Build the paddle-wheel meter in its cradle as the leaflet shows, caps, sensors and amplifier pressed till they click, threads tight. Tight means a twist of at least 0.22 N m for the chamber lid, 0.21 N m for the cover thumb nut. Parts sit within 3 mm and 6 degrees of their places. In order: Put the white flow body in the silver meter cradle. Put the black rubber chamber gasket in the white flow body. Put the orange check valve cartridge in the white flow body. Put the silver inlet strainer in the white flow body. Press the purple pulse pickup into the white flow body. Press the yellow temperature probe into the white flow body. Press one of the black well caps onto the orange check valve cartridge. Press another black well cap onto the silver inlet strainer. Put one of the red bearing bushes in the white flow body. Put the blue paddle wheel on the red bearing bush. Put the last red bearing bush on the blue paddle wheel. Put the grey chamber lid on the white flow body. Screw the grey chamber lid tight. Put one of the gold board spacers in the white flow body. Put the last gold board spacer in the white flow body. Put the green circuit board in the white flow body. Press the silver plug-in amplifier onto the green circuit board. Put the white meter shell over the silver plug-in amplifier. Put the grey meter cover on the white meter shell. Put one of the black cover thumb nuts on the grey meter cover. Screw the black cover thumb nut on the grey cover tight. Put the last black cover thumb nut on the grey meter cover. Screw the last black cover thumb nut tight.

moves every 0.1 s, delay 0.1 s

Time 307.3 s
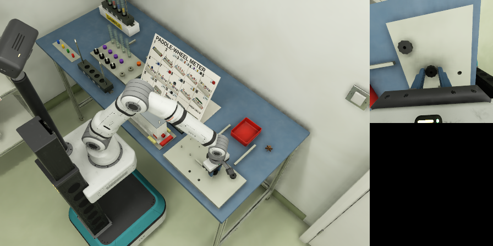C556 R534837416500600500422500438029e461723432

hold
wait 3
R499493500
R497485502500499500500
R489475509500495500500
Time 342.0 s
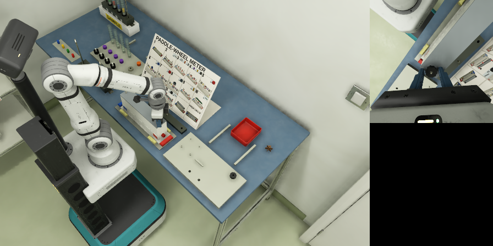C556 R473811465500600500494500600037e395708442

R500500500499446500500
R501500500499446500500
R500500500500446500500
R500499500500446500500
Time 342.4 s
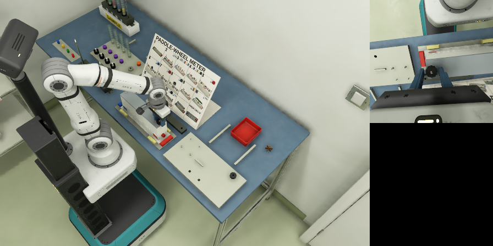C556 R473811465500600500426500567037e395708442

R500499500500446500500
R500500500500446500500
R500500500500446500500
R500500500500446500500
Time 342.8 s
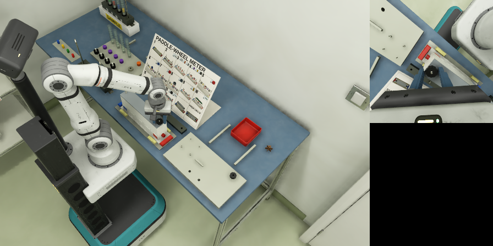C556 R473811465500600500400500496037e395708442

R500500500500446500500
R500500500500446500500
R500500500500449500500
R500500500500467500500
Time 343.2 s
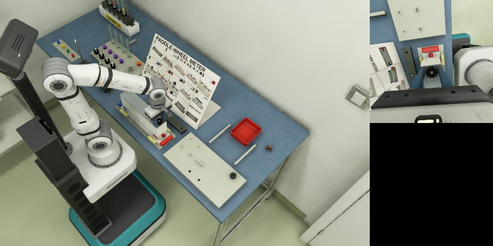C556 R473811465499600500431500428037e395708442

hold
hold
hold
R500500500500500499483
hold
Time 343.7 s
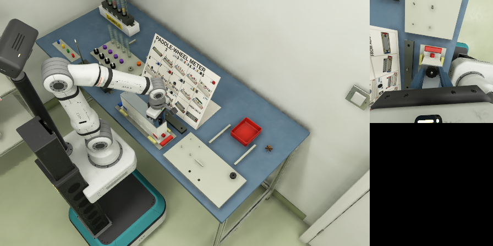C556 R473811465500600500446500416037e395708442

hold
hold
hold
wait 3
R500500500500522500500
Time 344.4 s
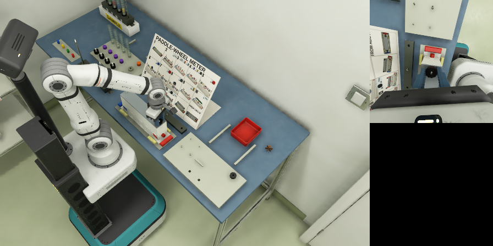C556 R473811465500600500447500415029e394708441

R500500500500544500500
R500500500500555500500
R500500500500555500500
R500500500501555500500
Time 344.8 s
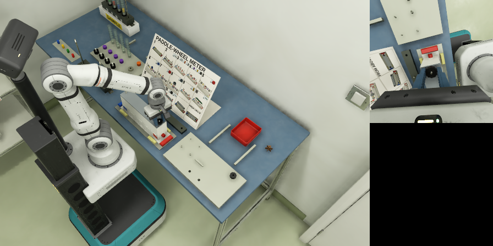C556 R472811465500600500413500451029e395708441

R500500500501555500500
R500500500500556500500
R501500500500556500500
R501500500500555500500
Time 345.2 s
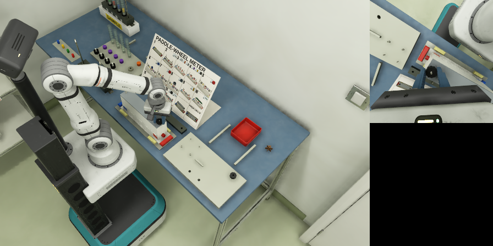C556 R472811465500600500404500527029e395708441

R501500500500555500500
R501500500501555500500
R501500500501553500500
R501500500500542500500
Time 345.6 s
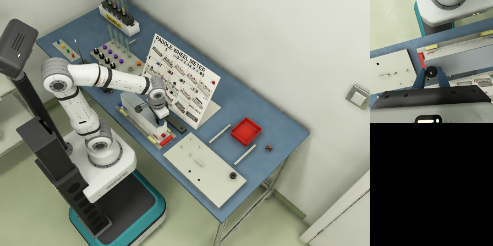C556 R472811465500600500452500588029e395708442

R501500500500530500500
R501500500500524499500
R501500500500522499500
R501500500500522499500
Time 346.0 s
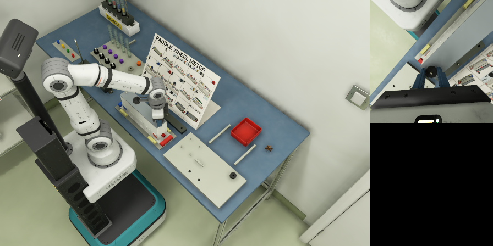C556 R472811465500600500499500600029e395708442

R501500500500521500500
R501500500500516500500
R501500500500511500500
R501500500500509499500
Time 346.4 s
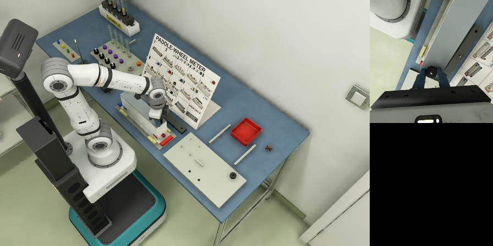C556 R472811465500600500526500597029e395708442

R500500500500500500500
hold
hold
hold
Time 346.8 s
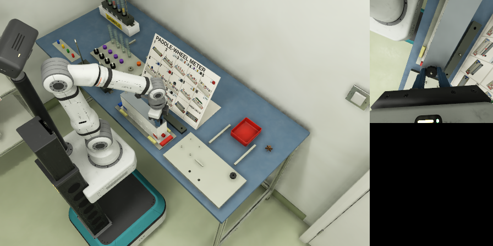C556 R472811465500600500530500595029e395708442

hold
R500500500500501500500
R500500500500503500500
R500500500500504500500
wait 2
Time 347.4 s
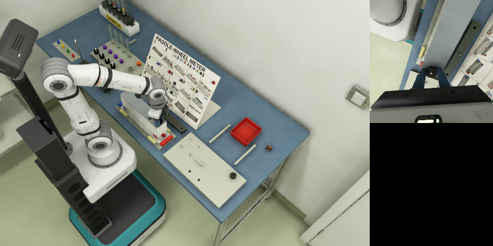C556 R472811465500600500532500595028e395708442

R500500500500501500515
R500500500500501500508
hold
hold
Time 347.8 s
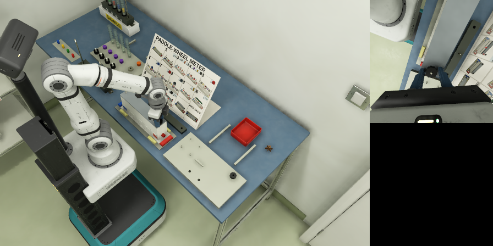C556 R472811465500600500533500595040e395708442

hold
hold
hold
hold
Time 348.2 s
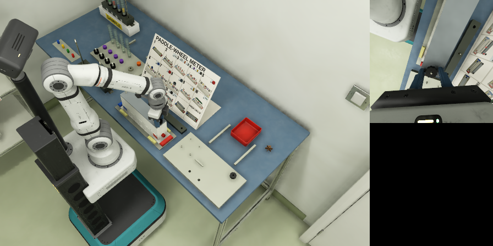C556 R472811465500600500533500594036e395708442

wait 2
R500495500
R500491500
R500489500
R500490500500497500500
R500493500500479500500
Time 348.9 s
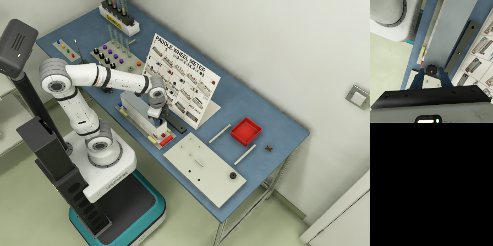C556 R472809465500600500533500594036e393708441

R500497500500459500500
R500500500500449500500
R500500500499447500500
R500500500499447500500
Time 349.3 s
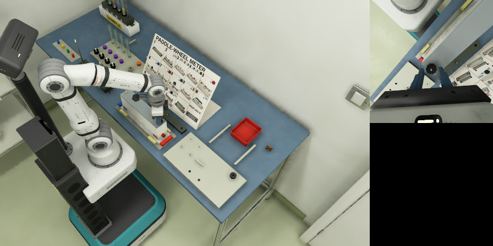C556 R472807465500600500486500599036e392708441

R500500500500447500500
R501500500500447501500
R501499499499449500500
R505495497499465500500
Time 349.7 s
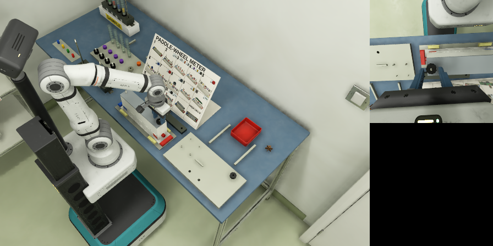C556 R472807465500600500422500562036e392708441

R510492493500483500500
R524493485500488500500
R536496477500485500505
R543501472500483500500
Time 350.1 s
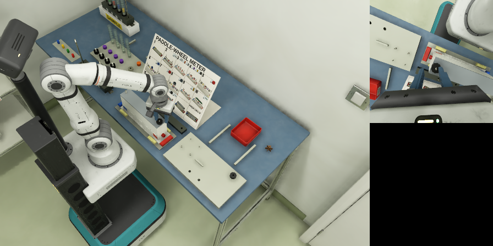C556 R477804462500600500405500530036e395708442

R544504471500482500500
R544507471499481500500
R545509471499481500500
R545510471499481499500
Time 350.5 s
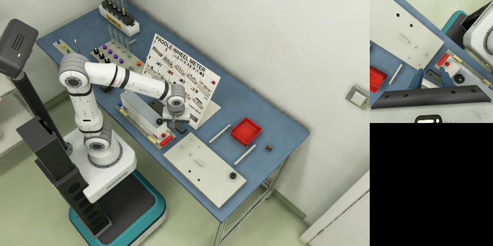C556 R495806451499600500400499504041e412707445

R545511470500481499500
R545512470500481499500
R546513471500481500500
R545514471499481500500
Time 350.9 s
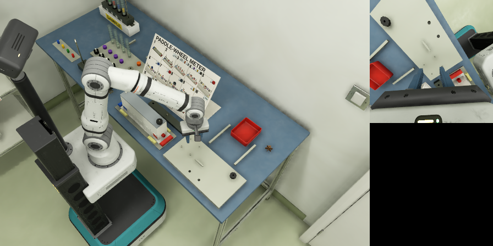C556 R513810439500600500403500477041e431710444

R545515471499481499500
R545516471500481499500
R545517471500481499500
R545519471500481500500
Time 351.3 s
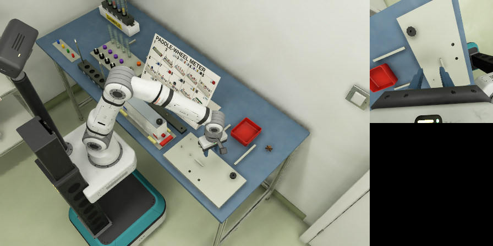C556 R532816427499600500413500451041e450716439

R543520472499482500500
R538521476500484499500
R531521480500487499500
R520517487500491499500
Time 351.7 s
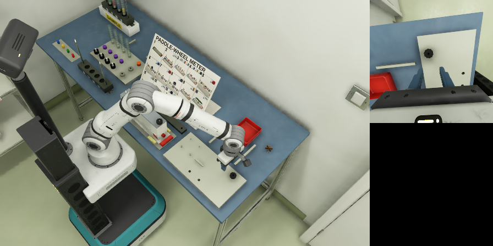C556 R549824416499600500428499431041e467727433

R512512493
R505507498499498499500
R502504499
R500503500500500500500
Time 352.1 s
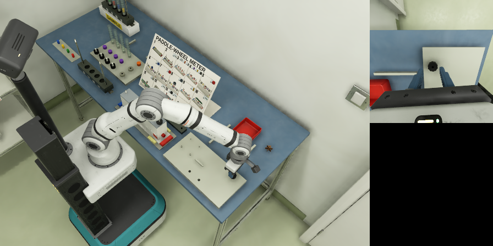C556 R555829412500600500434500425041e473733430

hold
hold
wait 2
R499504499500501500500
R498509497
